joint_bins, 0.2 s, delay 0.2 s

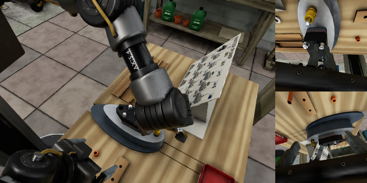R joints 61 22 -59 117 -82 -24 96, 466 -8 992, 17 56 -81, -96 29 0, 110. L joints 99 -9 -148 58 -69 54 -62, 544 160 947, -41 23 -88, -49 -87 0, 12. Torso joints 796. Base. Camera 602 -128 1468, -18 61 -77, 94 34 5

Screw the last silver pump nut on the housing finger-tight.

128 128 128 127 128 128 128 254 131 124 127 136 129 116 109 0 128 128 128 128
